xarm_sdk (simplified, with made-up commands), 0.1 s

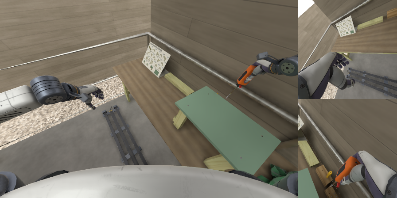R 582 -560 475, 23 4 -97, 87 -45 18, 37, tips 10 11 127, 20 63 127, -3 64 134, -10 41 57, -22 41 52. L 439 273 416, 0 0 -100, -96 27 0, 54, tips 15 -13 125, 21 -81 126, 4 -82 125, -13 -81 122, -27 -84 109. Base. Head 0 52. Camera 125 -1 843, 62 0 -79, 0 -100 0
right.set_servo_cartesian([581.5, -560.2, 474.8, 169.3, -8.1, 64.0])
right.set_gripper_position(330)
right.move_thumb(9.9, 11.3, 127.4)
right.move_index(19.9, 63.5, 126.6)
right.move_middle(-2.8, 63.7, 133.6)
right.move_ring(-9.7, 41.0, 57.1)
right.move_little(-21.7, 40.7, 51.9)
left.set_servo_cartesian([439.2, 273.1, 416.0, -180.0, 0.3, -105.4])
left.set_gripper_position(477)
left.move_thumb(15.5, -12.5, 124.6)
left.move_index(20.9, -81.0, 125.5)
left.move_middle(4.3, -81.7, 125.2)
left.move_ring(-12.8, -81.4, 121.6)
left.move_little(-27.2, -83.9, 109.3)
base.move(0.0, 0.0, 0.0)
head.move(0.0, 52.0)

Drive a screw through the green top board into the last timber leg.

right.set_servo_cartesian([580.7, -534.3, 522.0, 169.3, -8.0, 73.5])
right.set_gripper_position(199)
right.move_thumb(12.1, 37.8, 126.3)
right.move_index(19.9, 47.7, 122.3)
right.move_middle(1.2, 48.4, 128.7)
right.move_ring(-10.6, 41.3, 57.5)
right.move_little(-21.4, 40.7, 51.8)
left.set_servo_cartesian([439.1, 273.5, 416.0, -180.0, 0.3, -105.4])
left.set_gripper_position(475)
left.move_thumb(16.1, -12.4, 124.7)
left.move_index(21.7, -80.5, 125.6)
left.move_ring(-12.8, -81.3, 121.6)
left.move_little(-27.3, -83.8, 109.4)
base.move(0.1, 0.1, 0.0)
head.move(-0.2, 52.0)
